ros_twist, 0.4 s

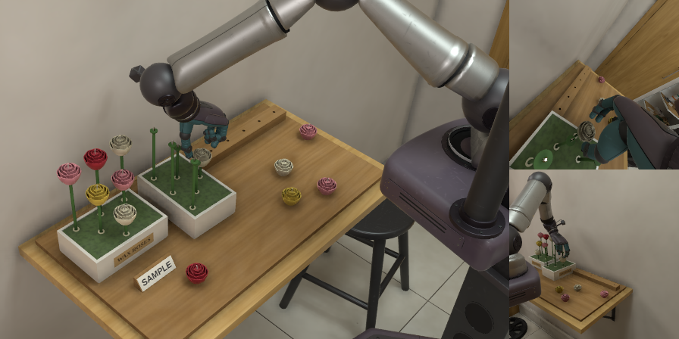R 470 340 934, -1 0 -100, 17 -98 0, 45, tips 15 16 124, 24 76 125, 6 77 125, -10 40 65, -22 40 57. Base. Camera -476 985 1848, 58 -49 -65, -59 -80 7

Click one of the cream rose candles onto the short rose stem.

twist: {linear: {x: 0.000, y: 0.000, z: 0.000}, angular: {x: 0.00, y: 0.00, z: 0.00}}
gripper: {position: 0.022}
thumb: {thumb_x: 0.001, thumb_y: 0.031, thumb_z: 0.000}
index: {index_x: 0.000, index_y: -0.029, index_z: 0.000}
middle: {middle_x: 0.003, middle_y: -0.030, middle_z: 0.000}
ring: {ring_x: 0.000, ring_y: 0.000, ring_z: 0.000}
little: {little_x: 0.002, little_y: -0.002, little_z: 0.008}
cmd_vel: {linear: {x: 0.000, y: 0.000}, angular: {z: 0.000}}
